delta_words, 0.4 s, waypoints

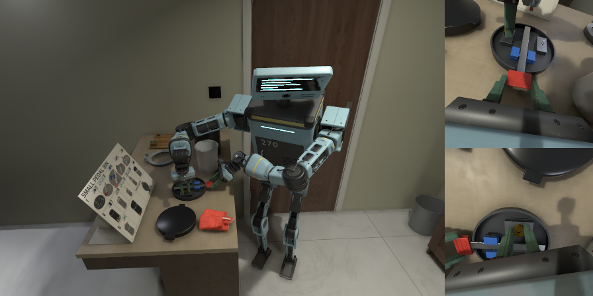R -228 846 1055, 0 100 0, -93 0 -37, 22. L -94 856 1120, -76 64 -8, -11 0 99, 49. Base. Camera 1773, -2 50 87, 100 5 0

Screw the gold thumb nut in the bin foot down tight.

R up 1 near 1 ccw 27 open 15 L right 0 tipaway 0 close 10 B501500500
